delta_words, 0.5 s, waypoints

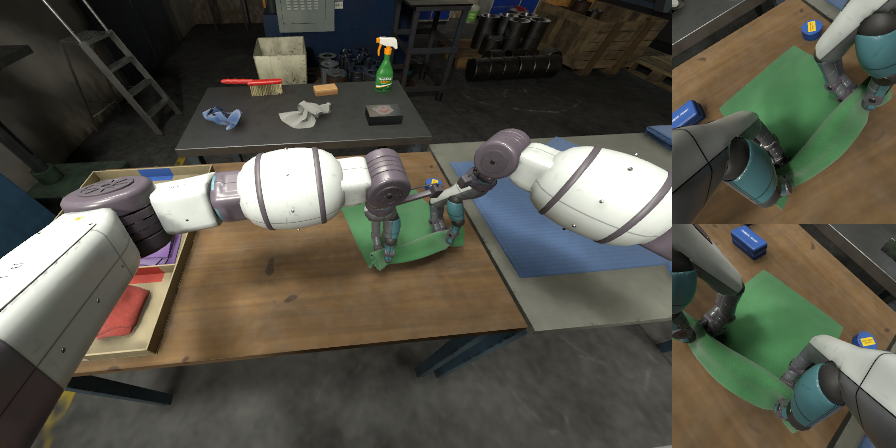R 302 554 414, 13 87 -48, -39 49 78, 4, tips 22 47 153, 30 71 154, 5 70 153. L 132 554 358, 13 86 -49, 5 -49 -87, 5, tips 22 -47 152, 29 -72 153, 6 -72 153. Base. Head -6 50. Camera 1407, 0 77 64, 100 0 0

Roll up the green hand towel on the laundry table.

R left 4 down 6 away 18 tipnear 15 tipright 4 close 4t502525490i499484494m501494497 L left 6 down 8 away 20 tipnear 15 tipright 4 close 5t502476490i500514494m500507498
